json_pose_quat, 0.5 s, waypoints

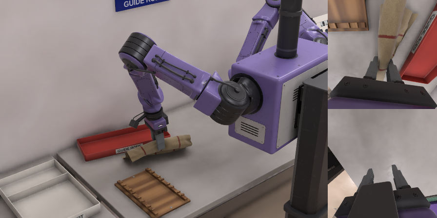R 284 -94 897, -1 0 -100, 97 -24 -1, 54. L 450 160 864, -4 -12 -99, 95 -32 0, 27. Base. Camera -678 1210 1815, 64 -61 -46, -70 -72 -2
{"right": {"position": [0.284, -0.094, 0.897], "rotation": [0.003, -0.786, -0.618, 0.002], "gripper": 0.054}, "left": {"position": [0.450, 0.160, 0.864], "rotation": [0.037, 0.812, 0.581, -0.049], "gripper": 0.027}, "base": [0.000, 0.000, 0.000]}

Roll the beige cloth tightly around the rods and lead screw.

{"right": {"position": [0.284, -0.095, 0.897]}, "left": {"position": [0.497, 0.202, 0.865], "rotation": [0.041, 0.824, 0.563, -0.051], "gripper": 0.020}}
